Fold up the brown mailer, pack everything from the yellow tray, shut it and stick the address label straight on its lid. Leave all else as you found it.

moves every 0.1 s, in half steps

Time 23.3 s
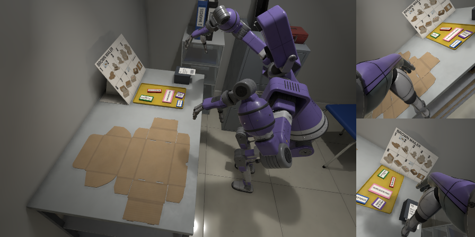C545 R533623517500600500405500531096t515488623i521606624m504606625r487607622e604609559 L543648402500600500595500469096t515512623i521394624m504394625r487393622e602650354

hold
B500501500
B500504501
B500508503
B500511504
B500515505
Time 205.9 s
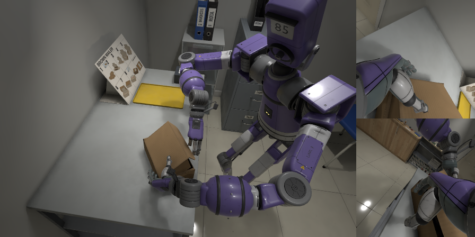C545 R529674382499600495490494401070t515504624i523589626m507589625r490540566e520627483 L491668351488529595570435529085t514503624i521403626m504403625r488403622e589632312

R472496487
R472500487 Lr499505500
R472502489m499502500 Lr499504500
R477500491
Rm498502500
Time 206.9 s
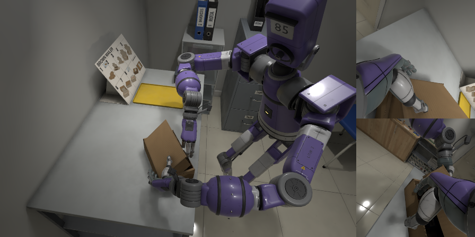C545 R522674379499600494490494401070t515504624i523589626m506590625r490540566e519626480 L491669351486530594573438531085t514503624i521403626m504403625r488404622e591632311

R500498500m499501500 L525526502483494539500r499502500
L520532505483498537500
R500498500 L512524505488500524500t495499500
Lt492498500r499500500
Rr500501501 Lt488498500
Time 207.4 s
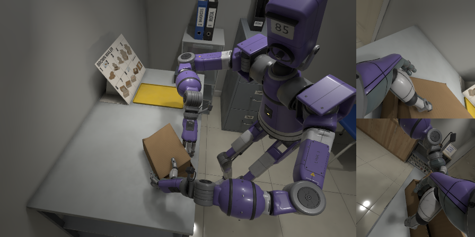C545 R523674379499600495490495401070t515504624i523589626m506589626r490540565e519626480 L494672351475534591584461538086t523504624i521403626m504403625r487405622e601637308

Lt486498500r499500500
Rm500502500 Lt485498500r500499500
R496502499496502509500 Lt483498500
R498504499490502519500r501501502 L505512503499500502500t482498499
R500506500489500521500 L505512503496500507500t483499499
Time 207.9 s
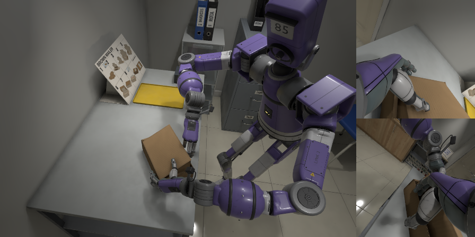C545 R523674379491599491490490401070t515504624i523589626m507589626r490540566e520628481 L494673351474534591584461538085t518502625i521403626m504403625r487402621e601637308

R500504500488500524500 L507512502494500510500t490500499
R500506500488502524500r500500501 L509512502493498512500t496495500i499502500m500502500
R500506500489502521500m498503499r499499500 L509512504493498512500t499492501i499504501m501503500
R500504500493502514500m497504499r499499499 Lt499492501i500504501
Lt497495500i500502500
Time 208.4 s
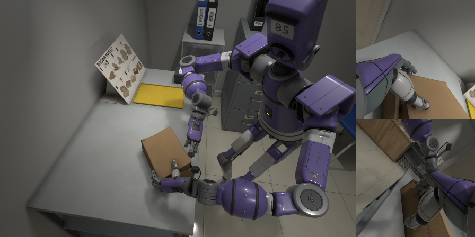C545 R523676379475595483492481402069t515504624i523589626m507588625r490540567e522633485 L495673351471535589586470541078t520499625i521407627m504404625r487401621e604639308

Rm498504500r500500499 Lt496498500
R496498499 Lt495500499i500499499
R498498501m498504500 Lr500502500
R510494508e500494506 Lt495501500
R523488517m498504500e501492512 L503508503497500503500t495500500m500502500
R523472523m500501500 L502510501490498519500
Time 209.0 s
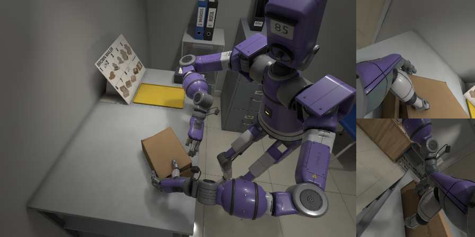C545 R525674380475595483492481402071t515504624i523589626m505592625r490540566e522632486 L495674351470536589586470541079t519500625i521406626m505406625r488402621e604639308

R509456529498502501500m501498500 L504512499482496536500t497501500i500498500m499498500
R473456540495512497500 L504516501479498545500t496502500i500497500
R441466552492524494500m501498500 L502516501476498543500t495502500m500497500
R420474558487530491500 L502514501484498527500t494502499
R412478560487534491500 L500500500t493501499
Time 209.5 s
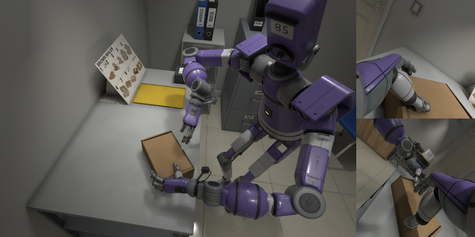C545 R517665391475595481478476406070t515504624i523589626m506590625r490540566e526626499 L495676351457538582589505545085t520504625i521403626m504403625r487403621e610650312

R410480560487536491500 L496466493499500504500
R414480559487536491500e528474551 L494428483496502501500t491501499e493444467
R416476559485534491500 L503416472483512498500t498500500e496428460
R420472558486534493500 L516432465467524492500t502500500
R416470559488536493500 L526452466456534489500
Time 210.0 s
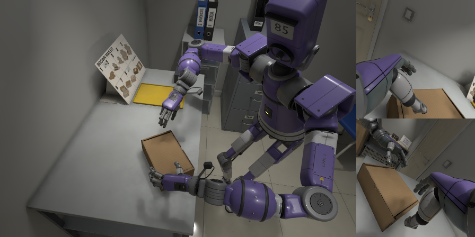C545 R495659407476594477448468421070t515504624i523589626m506590625r490540566e534620512 L496663346464548580593508536086t512504624i521403626m504403625r487403621e609638305

R419472556488534493500 L529460470447540487500t503499500
R447482534492520494500 L531470475445542485500
R481494513 L531472477445542487500
R498498501500502500500 L531474477445542487500
L529478478449538486500
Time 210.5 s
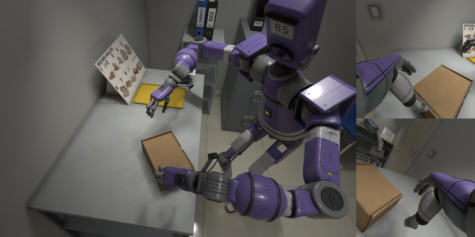C545 R483655415477594475435466432070t515504624i523589626m506590625r490540566e536618515 L505656338497584555600506497085t515503624i521403626m504403625r487403621e604625302

L517486487466526490500
L507494496
hold
hold
R500500500 B500501499
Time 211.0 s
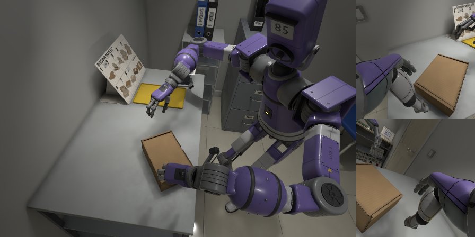C545 R484655415477594475435466432070t515504624i523589626m506590625r490540566e536618515 L508654336506591542599500485085t515503624i521403626m504403625r487403621e602621302

B497505493
B493511483
B488520470
B485527460
B482532452
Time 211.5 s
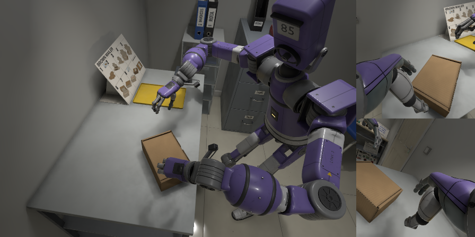C545 R491655422474594478429466439070t515504624i523589626m506590625r490540566e550618516 L508654342510591541597500476085t515503624i521403626m504403625r487403621e599621300

B482533450
B482533450
B483530454
B486524463
B491516475
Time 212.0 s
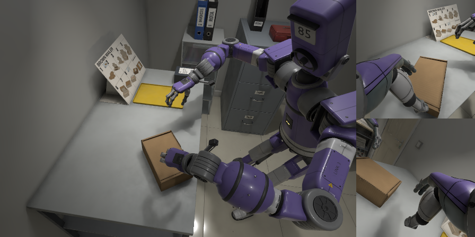C545 R507654432471594482420466451070t515504624i523589626m506590625r490540566e580618516 L510654350516591539592500461085t515503624i521403626m504403625r487403621e593621295

B495509486
hold
hold
hold
hold
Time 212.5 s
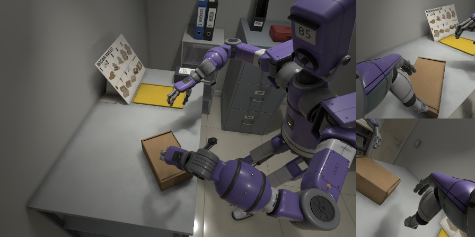C545 R507655434471594483419466452070t515504624i523589626m506590625r490540566e584618516 L510654351517591539591500459085t515503624i521403626m504403625r487403621e592621294

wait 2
R499500498
R497498495497500503500
R494494491495500503500
R493492487491498504500e499516496
R489488482487498507500e498522494
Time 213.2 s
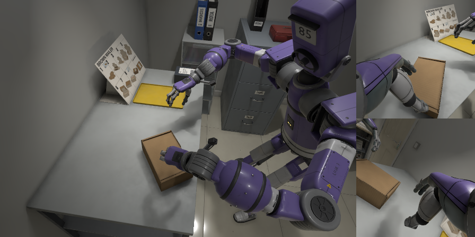C545 R506653431469593479420462453070t515504624i523589626m506590625r490540566e584620515 L510654351517591539591500459085t515503624i521403626m504403625r487403621e592622294

R487486481486498508500e498526492
R482482480482500511500e500528494
R482482480480500511500e502534491
R481480482478500512500e504540491
R481480489474502513500e508546490
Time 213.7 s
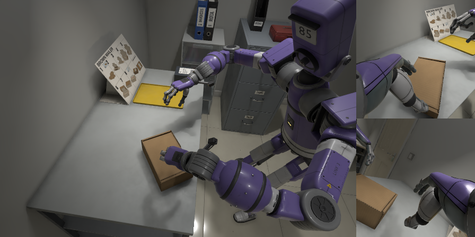C545 R502648426461585464425448459070t515504624i523589626m506590625r490540566e584628513 L510654351517591539591500459085t515503624i521403626m504403625r487403621e592621294

R479480497472504513500e514550490
R479478506471506514500e520554489
R478480518471508516500e526556489
R477488533471512516500e534560489
R480492549473514515500e541558489
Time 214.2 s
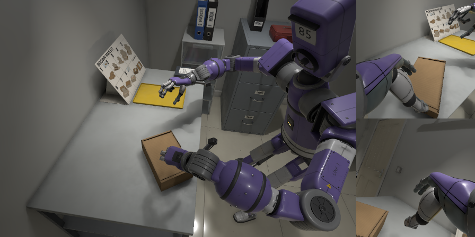C545 R496643428448568448431431479070t515504624i523589626m506590625r490540566e590641511 L510654351517591539591500459085t515503624i521403626m504403625r487403621e592622294

R482500565474518513500e549558489
R487508584476520512500e560558491
R493516601481524513500e568554491
R500524614485526512500
R512532625488526511500
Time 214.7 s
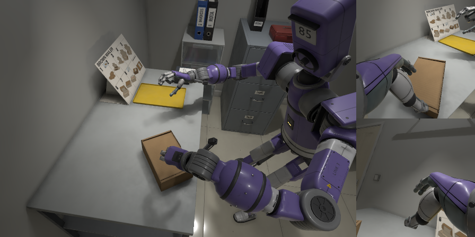C545 R493644451432551447438422505070t515504624i523589626m506590625r490540566e605654509 L510654351517591539591500459085t515503624i521403626m504403625r487403621e592621294

R523542639492528510500
R537542643498530509500
R550546646503530505500
R562544645509528504500
R573542644513528501500e592500495
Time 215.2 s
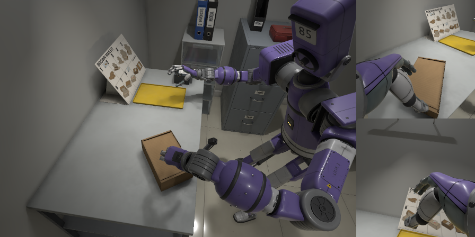C545 R504655489418545466447418520070t515504624i523589626m506590625r490540566e629659508 L510654351517591539591500459085t515503624i521403626m504403625r487403621e592621294

R582534640515526500500
R588528634518524497500
R589520621520520497500
R591514613519520495500e572476492
R588508599519516493500e566474491
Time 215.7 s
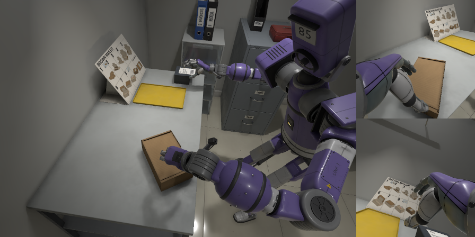C545 R526662523414550491449416517070t515504624i523589626m506590625r490540566e651654507 L510654351517591539591500459085t515503624i521403626m504403625r487403621e592622294

R582502584519514493500e558472493
R572496572519512493500e550470495
R564492562517510494500e542472495
R554492548513506493500e534476495
R542494535509506494500
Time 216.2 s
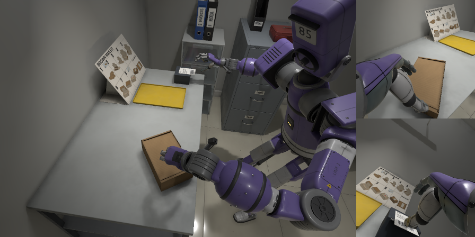C545 R545661542418556507445417509070t515504624i523589626m506590625r490540566e663647505 L510654351517591539591500459085t515503624i521403626m504403625r487403621e592621294

R529494525507504496500
R516496514506502498500
R508498506
hold
hold
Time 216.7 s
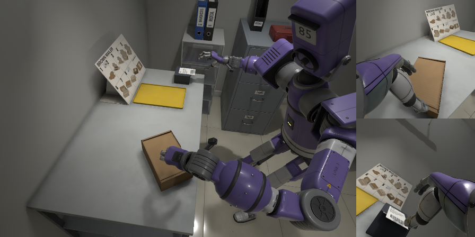C545 R550660546419557511443418507070t515504624i523589626m506590625r490540566e666645505 L510654351517591539591500459085t515503624i521403626m504403625r487403621e592621294

hold
R492530500499500504500t500506500i500497499m500495500
R484560500500500508500t500512500i500491499m500489500
R480574501501500510500t500513500i501489500m500488500
R480568501503500510500t500512500i501487500m500488500
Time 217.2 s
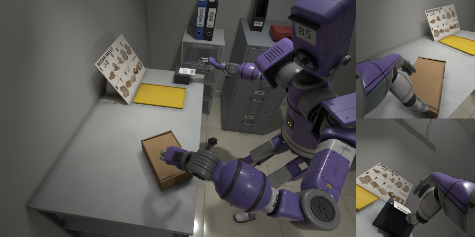C545 R547672546416552511448415507048t515516624i524579625m506579625r490540566e661654501 L510654351517591539591500459085t515503624i521403626m504403625r487403621e592621294

R475552500502500508500t500501500i500498500m500499500
R469530502t501512498i499494499m500495499r500500498
R466516503t500501500i500496500m500497500r501500500
R468508502t500503500i500496500r500500501
R480502501t500501500i500500501m500499500r500500501
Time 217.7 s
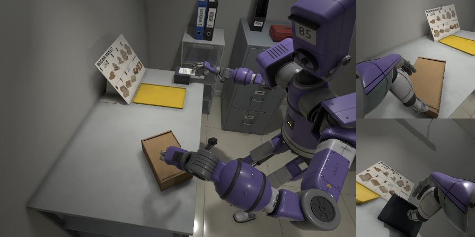C545 R539678546414550511450413506035t515522624i524572625m506573625r490540566e651662500 L510654351517591539591500459085t515503624i521403626m504403625r487403621e592621294

Rt501515497i499495499m500494498r500500498
Rt500502500i500499500m500499500r500500499
Rt500507499i500494499m500495500r500500498
Rt499495502i501500501m500500502r500500501 Lt500495500i500502500m500503500r500504500
Rt499500501i500497501m500497501 Lt500490500i500508500m500509500r500510500
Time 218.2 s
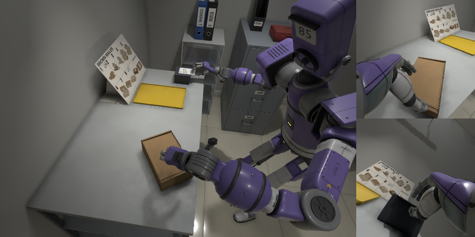C545 R538678546414550511450414506025t515529624i524568625m506569625r490540565e650662500 L510654351517591539591500459081t515500624i521405626m504405625r488405621e592621294

Rt499500501i500497500m500496500 Lt500486500i500511500m500512500r500513500
Rt500503500i500495500m500495500r500500501 Lt500487500i500511500m500512500r500513500
Rt500504500i500495500m500495500 Lt500488500i500511500m500512500r500513500
Rt500504500i500496500m500496500 Lt500496500i500511500m500511500r500505500
Ri500495500m500495500 Lt500497500i500505500m500505500r500505500
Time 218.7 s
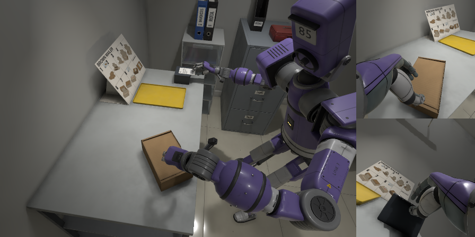C545 R538678546414550511450414506014t515533624i524562625m506562625r490540566e650662500 L510654351517591539591500459046t515484624i521423626m504424625r488422621e592621294

Rt500503500i500495500m500495500 Lt500498500i500505500m500503500
Rt500504500i500495500m500495500 Lt500497500
Ri500495500m500495500 Lt500499500
Rt500504500i500495500m500495500 Lt500494499i500505499m500503499
Rt500504500i500494500m500495500 Lt500499500i500501500m500501500
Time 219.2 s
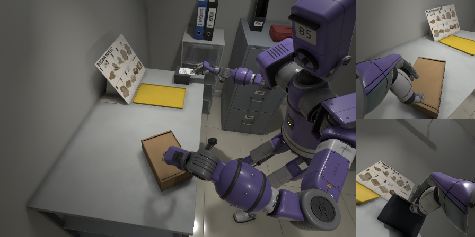C545 R538678546414550511450414506003t515537624i524554626m506554626r490540566e650662500 L510654351517591539591500459038t515480624i521428625m504426625r488425621e592621294

Rt500504500m500496500 Li500499500
Rt500505500i500499500m500500499
R498500501t500506498i499496498m500497498
Rt501512495i498493497m500495497r500500498
Rt502517493i497490496m499491496r500500497
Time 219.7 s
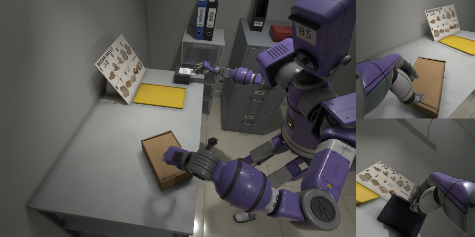C545 R538677546414550511450413506000t515538624i524553626m506553625r490540565e650661500 L510654351517591539591500459040t515481624i521426625m504426625r488425621e592621294

Rt502517493
Rr500500497
Rr500500497
Ri498491496
Rr500500497
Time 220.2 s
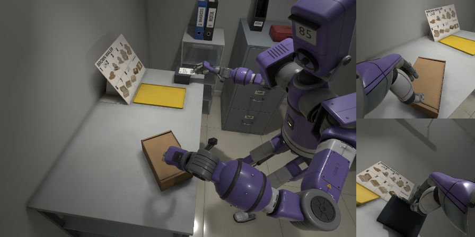C545 R538677546414550511451413506000t515540624i523552625m505552625r490540561e650662500 L510654351517591539591500459040t515481624i521426625m504426625r488425621e592621294

hold
Rr500501497
R501502502
R499482502
R495456503r500501499
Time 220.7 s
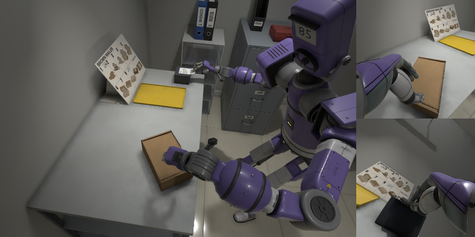C545 R538674546414550511450413506000t515541623i523551625m505552625r490541557e651661501 L510654351517591539591500459040t515481624i521426625m504426625r488425621e592621294

R495430503
R494412502
R490406494t501514495r499501499
R484406486
R473424461501496502500
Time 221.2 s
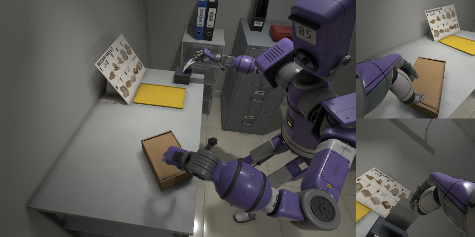C545 R535652545414551511450414506000t515541623i523551625m505552625r489543556e655649509 L510654351517591539591500459040t515481624i521426625m504426625r488425621e592621294

R463452435501492502500
R453480413499490502500
R446496402499490502500
R444504397501490502500
R446502394501490502500
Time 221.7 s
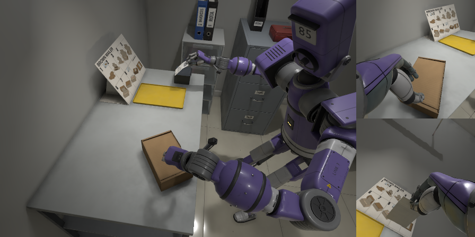C545 R522648521413549504451413502000t515541623i523551625m505552625r489543556e649651510 L510654351517591539591500459040t515481624i521426625m504426625r488425621e592621294

R446502394501488502500
R446500396501488502500
R449498398501488502500
R453496397500488500500
R456498394500490500500
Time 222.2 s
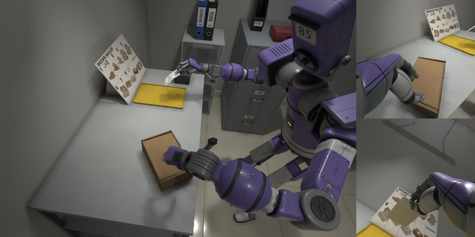C545 R508648494413548495452412497000t515541623i523551625m505552625r489543556e636658509 L510654351517591539591500459040t515481624i521426625m504426625r488425621e592621294

R459500389500490500500e441522488
R465504387498488501500e440520484
R468504386498488501500
R472504385500488500500
R477502386500490500500
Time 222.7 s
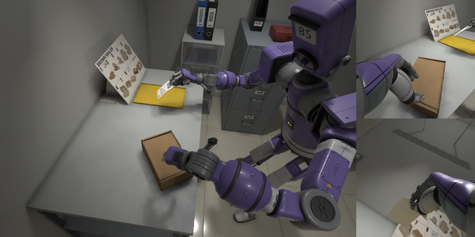C545 R499649464413548487453412493000t515541623i523551625m505552625r489543556e620664503 L510654351517591539591500459040t515481624i521426625m504426625r488425621e592621294

R479504388498490501500t500513495
R481504387498488499500
R485504388499488498500
R489504387499490498500
R496504387498490499500e458522441
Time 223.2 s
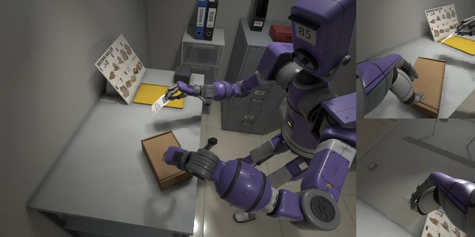C545 R495650434415548479453413490000t515541623i523551625m505552625r489543556e607671490 L510654351517591539591500459040t515481624i521426625m504426625r488425621e592621294

R500504386498490499500e462520440 L500500500498502501500
R503502384498490499500e464520433 L494504500492514508500
R508502386498490499500e469520427 L487508497483528515500
R514500385498490499500e477518425 L483510496478534518500
R518500386498490499500 L484512496476534521500
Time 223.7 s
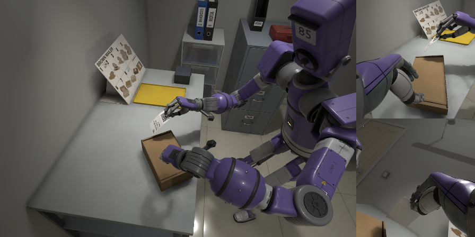C545 R497650404418549471452413488000t515541623i523551625m505552625r489543556e598677472 L507656350513596524582503443040t515481624i521426625m504426625r488425621e588621296

R518502386499490498500 L484512494476536521500
R516506384499490496500e479504427 L486512493476536521500
R511508383497492497500e472498431 L486510495476536521500
R509508392498492499500e478496431 L489510497478532518500
R507506430 L493506498486520510500
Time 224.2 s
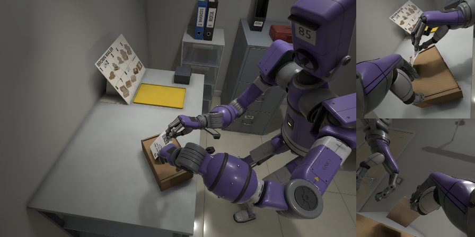C545 R500652375421550464452414486000t515541623i523551625m505552625r489543556e593678452 L503659348500600503560502420040t515481624i521426625m504426625r488425621e584621300

R503500472
L500500500
hold
hold
hold
R499500502
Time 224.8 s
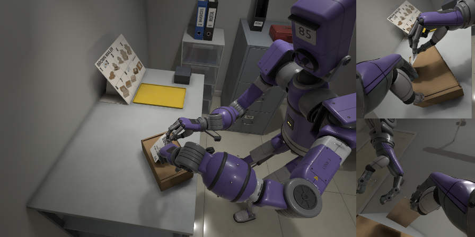C545 R500652373421550464452414486000t515541623i523551625m505552625r489543556e593678450 L503659348500600502559502419040t515481624i521426625m504426625r488425621e584621301

hold
hold
hold
R505518503505492503500
R509534504512486505500
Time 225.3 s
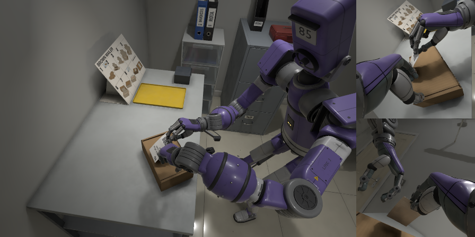C545 R500654374422550463453413482000t515541623i523551625m505552625r489543556e593678451 L503659348500600502559502419040t515481624i521426625m504426625r488425621e584621301

R512542505
R512540505504496501500 L499502502
R516540506 L493510512
R518538508500498500500 L484520527
R517540510 L480526542
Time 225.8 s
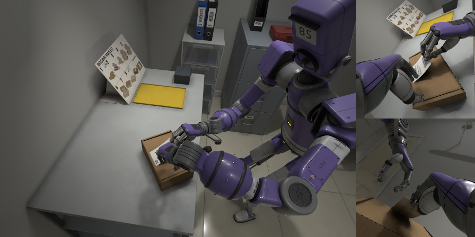C545 R505665376423550461455414477000t515541623i523551625m505552625r489543556e599680455 L501662352500600502559502419040t515481624i521426625m504426625r488425621e582622303

R513538511 L481526546
R510534506 L482524544
R505528505 L483520537
R501518502e513504495 L490512523
Re502500499 L496504509
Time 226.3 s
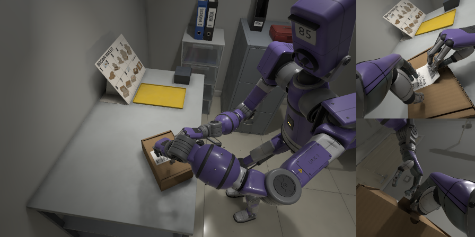C545 R506672377423550461455413477000t515541623i523551625m505552625r489543556e607683453 L498667361500600502559501419040t515481624i521426625m504426625r488425621e577624310

R500500500
L500500500
L499502502
L492510518
L489520536
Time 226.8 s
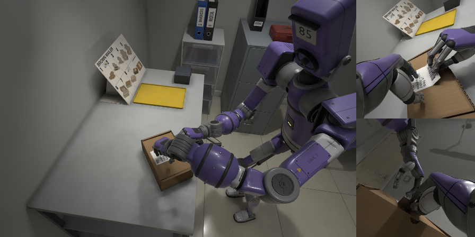C545 R506672377423550461455414477000t515541623i523551625m505552625r489543556e607683453 L497668363500600502559502419040t515481624i521426625m504426625r488425621e576625311

L491528537
L496532526
L500534515e500510506
L500528508
Rt499513495i499493497m500492496 L499516502
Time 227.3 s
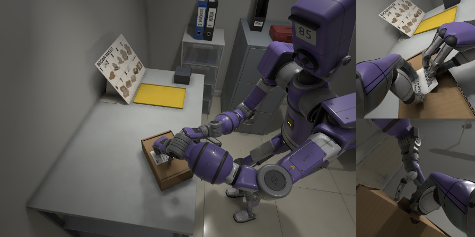C545 R506672377423550461455414477000t514541623i523551625m505552625r489543556e606683453 L496674369499600502559502420038t515481624i521427625m504428625r488425621e574627315

L500514500498500501500
Lm499497501
L501512498i500497501
Rt499510496i498495498m500494497 Lm499496501
R499492498t500503499i499498499m500498499 Li500496501
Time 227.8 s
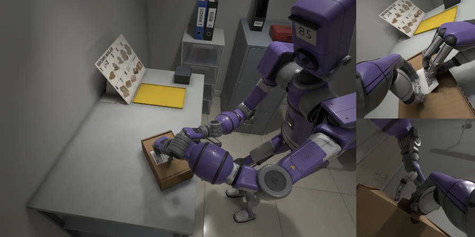C545 R506672377423550461455414477000t514540624i524551625m506551625r489543556e607683453 L496674369498600502559503420039t515481624i521428625m504427625r488425621e575627315

R499486496t500499500i500501500m500501500
R499482496t500499500m500502500 Lm500497501
R504482499t501499499i501503500m500503500 Li500495501m500497502
R520484507t501500499i500503500m500503500
R537488522t502499499i500508500m500507500r500499502 Lm500496502
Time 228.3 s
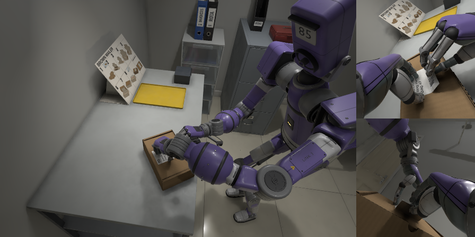C545 R508669377423550461455414477008t513531625i524554625m506554625r489543556e605682455 L496674369499600503559503419040t515481624i521425626m504427625r488425621e575627315

R532492543t502494499i500513501m500512501r500499505
R517488564500498500500t502491499i500514501m500514501
R486484582502496499500t501492498r501499506e478476592 Li500499500m500497501
R460482593501496498500r501499505e460462601
R444482601501496498500e455454598 Lt498501501i500501500
